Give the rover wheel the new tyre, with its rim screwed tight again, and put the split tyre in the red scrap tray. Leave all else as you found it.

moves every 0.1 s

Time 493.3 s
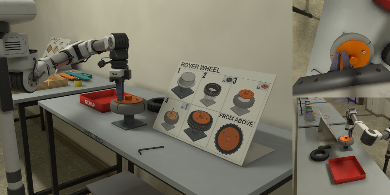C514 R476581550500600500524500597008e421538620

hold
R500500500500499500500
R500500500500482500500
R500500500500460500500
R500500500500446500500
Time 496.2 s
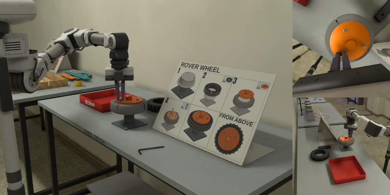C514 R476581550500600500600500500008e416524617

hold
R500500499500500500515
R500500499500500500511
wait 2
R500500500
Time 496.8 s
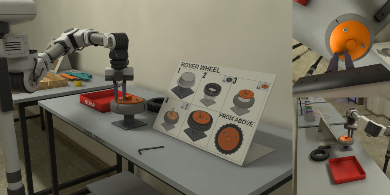C514 R476581550500600500600500500019e416524617

hold
R500498501500508500500
R500494501500530500500
R499492502500549500500e505519505
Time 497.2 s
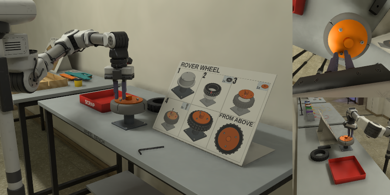C514 R476579550500600500596500472019e417526618

R497494504500556500500e505524506
R495497506501557500500e503526507
R495499508501558500500e496514506
R495500510501558500500e491505505
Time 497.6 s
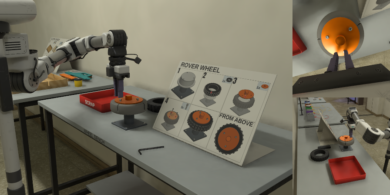C514 R474578553500600500544500410019e417534621

R496500511501558500500e487495504
R497500511501558500500e490501504
R499500511501558500500e490500504
R500500512500558501500e493505504
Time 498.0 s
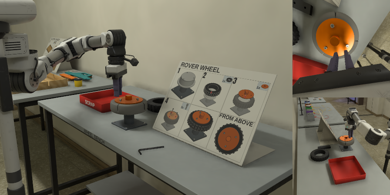C514 R473578558500600500463500407019e413534622

R502499512500557501500e492499503
R504500511500557500500e493498502
R505500510501558500500e495494500
R506500509501558500500e500504501
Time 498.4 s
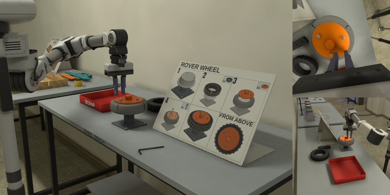C514 R474578562500600500410500456019e410534623

R508500508501558500500e501501500
R509500508500558500500e502502500
R509499507500558500500e500495499
R510500505500558500500e504501499
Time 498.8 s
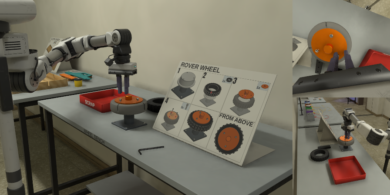C514 R478578565500600500412500547019e411534623

R511500503501558500500e506499498
R510502502501558500500e506500498
R508504502501557500500e507506499
R505507501500557500500e502503500
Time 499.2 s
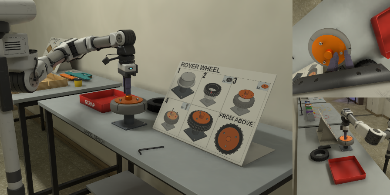C514 R482579566500600500475500597019e413535622

R502509500500558500500e500504501
R500509500501549500500e501509502
R500505500500528500500e502508501
R500502500500509500500
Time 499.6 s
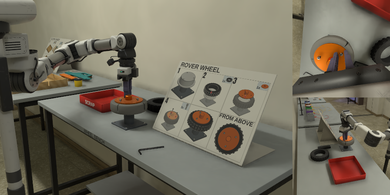C514 R482582566499600500531501595019e414538623

hold
hold
R500500500500500500481
hold
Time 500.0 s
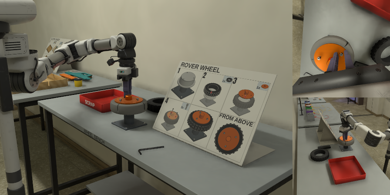C514 R482582566500600500531500595018e414538623

hold
hold
hold
hold
R500500500500491500500
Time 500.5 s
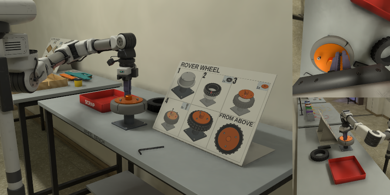C514 R482582566500600500531500595008e414538623

R500500500500468500500
R500500500500447500500
R500500500500439500500
R500500500499438500500
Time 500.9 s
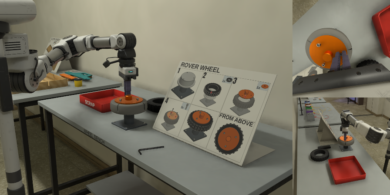C514 R482582566500600500458500591008e412532622

R500500500499438499500
R500500500500438500500
R500500500500438500500e498491498
R500500500500438500500e499496499
